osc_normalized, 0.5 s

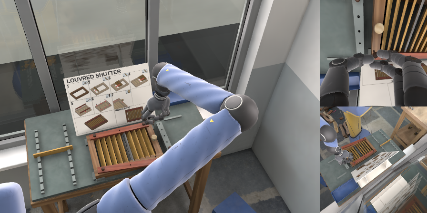R 475 -763 115, 12 11 -99, 32 93 15, 0, tips 0 -11 159, 15 17 162, -15 0 157. Base. Camera -363 -110 1386, 52 -43 -74, -61 -79 3

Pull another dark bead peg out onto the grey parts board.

[-0.115, -0.195, -0.177, 0.000, 0.000, 0.000, 1.00, 0.000, 0.000, 0.000, 0.000, 0.000, 0.000, 0.000, 0.000, 0.000, 0.000, 0.000, 0.000]
